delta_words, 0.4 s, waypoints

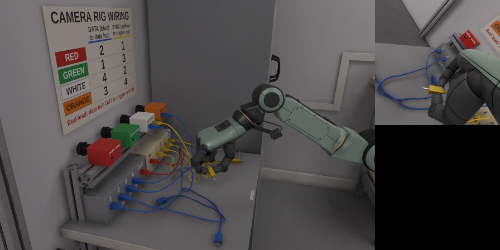R 57 421 719, -19 98 7, -94 -17 -28, 1, tips 23 42 128, 24 71 130, 8 53 79, -13 49 71. Camera 512, 0 36 93, 100 0 0

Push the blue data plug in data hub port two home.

R left 67 up 1 near 38 tipnear 2 cw 15 tipleft 8 close 1t500500500i500499500m500499506r500500504
